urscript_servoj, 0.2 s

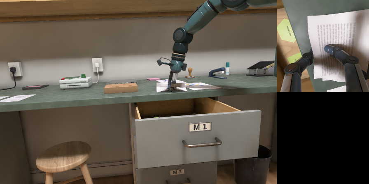R joints 8 -50 65 61 7 41 48, 544 318 205, 12 21 -97, 98 -19 8, 24, tips 0 -19 126, 10 9 123, -10 31 123. Torso joints 653. Camera -228 532 336, 98 -8 -18, -9 -99 -5
servoj([0.1363, -0.8710, 1.1369, 1.0642, 0.1180, 0.7169, 0.8389])
rq_move(196)
set_thumb([0.000, -0.019, 0.126])
set_index([0.010, 0.009, 0.123])
set_middle([-0.010, 0.031, 0.123])
set_torso([0.653])

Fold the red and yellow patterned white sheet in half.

servoj([0.1338, -0.8695, 1.1510, 1.0651, 0.1023, 0.7001, 0.8500])
rq_move(208)
set_thumb([0.000, -0.016, 0.121])
